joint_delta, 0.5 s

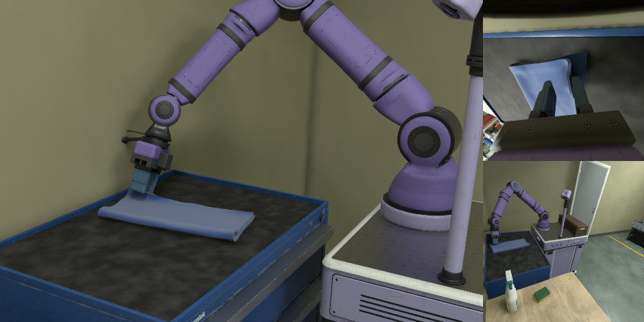R joints 0 45 33 102 -12 26 25, 817 245 1001, 8 36 -93, 15 -93 -34, 30. Camera -49 1394 1481, 45 -85 -28, -88 -48 4

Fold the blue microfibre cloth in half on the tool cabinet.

R487412502532520599529522
